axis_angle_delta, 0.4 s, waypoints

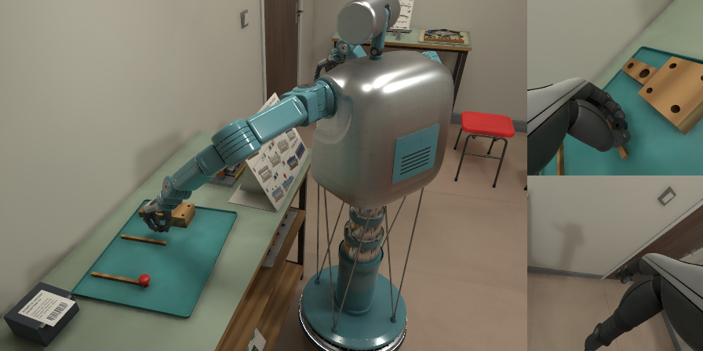R 515 -181 242, 0 0 -100, 100 0 0, 96, tips 15 -12 123, 21 106 124, 4 106 125. L 212 693 48, 0 0 -100, -78 -62 0, 17, tips 15 -29 124, 23 -60 125, 6 -63 125. Base. Camera -795 865 898, 72 -40 -57, -50 -86 -3

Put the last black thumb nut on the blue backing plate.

right position: 0.0 0.0 0.0
left position: 8.0 -11.1 6.9; rotation: 0.00 0.01 -1.00 21.3; gripper: 0.3; thumb: 0.2 -1.6 -0.5; index: -0.1 0.8 -0.3; middle: 0.0 0.7 -0.3
